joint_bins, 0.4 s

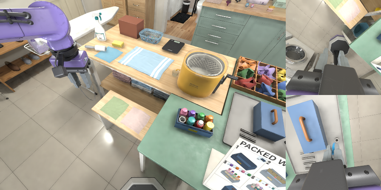R joints 155 70 -29 56 -17 -56 -6, 362 -792 174, 21 -13 -97, -52 -85 0, 9. L joints 161 35 30 109 -15 -89 63, 451 220 393, 0 0 -100, 0 -100 0, 31. Torso joints 830. Base. Head 0 52. Camera 125 0 739, 62 0 -79, 0 -100 0

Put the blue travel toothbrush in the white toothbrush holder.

127 85 102 180 157 163 120 1 127 128 128 129 127 129 128 84 130 128 128 128 128 128
